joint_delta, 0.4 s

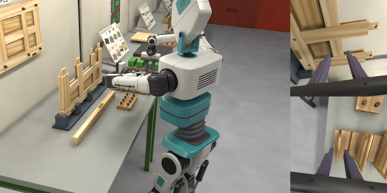R joints 105 41 -111 85 102 -81 101, 529 -255 122, 0 -1 -100, 88 48 0, 30. L joints 74 3 -100 73 -14 -82 14, 706 8 203, 99 16 -1, 1 0 100, 47. Torso joints 396. Base. Camera -750 1237 939, 59 -67 -45, -73 -68 6

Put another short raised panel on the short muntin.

R466498480499482548501500 L500500500501500500499500 B500500500
